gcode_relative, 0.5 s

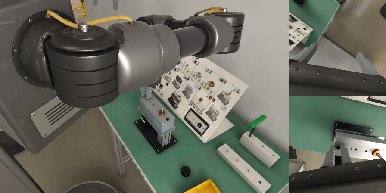R 422 -137 997, 0 0 -100, -2 -100 0, 17. L 582 188 1256, 0 0 -100, 0 100 0, 110. Base. Camera -92 -473 1554, 61 41 -68, 55 -83 0

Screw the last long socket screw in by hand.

T1 G91 G1 X-0.5 Y-0.8 Z0.3 A0.0 B-0.2 C31.5 S16.5
